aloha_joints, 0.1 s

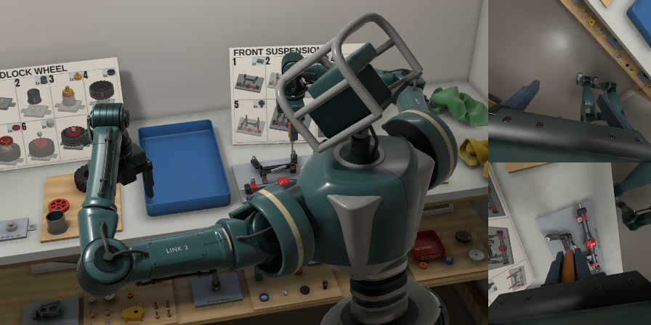R joints 82 46 -73 97 -95 102 -8, 484 -228 155, 0 0 -100, -84 54 0, 20. L joints 128 78 -96 113 111 -115 39, 339 372 308, 0 0 -100, 0 -100 0, 110. Torso joints 406. Base. Camera -733 849 1213, 65 -49 -58, -61 -79 -3
[2.232, 1.355, -1.675, 1.966, 1.932, -2.008, 0.687, 1.00, 1.426, 0.798, -1.270, 1.684, -1.652, 1.781, -0.135, 0.18, 0.406, 0.000, 0.000, 0.000]

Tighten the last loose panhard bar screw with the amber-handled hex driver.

[2.233, 1.354, -1.675, 1.965, 1.932, -2.008, 0.687, 1.00, 1.412, 0.793, -1.254, 1.684, -1.659, 1.790, 0.365, 0.14, 0.406, 0.000, 0.000, 0.000]
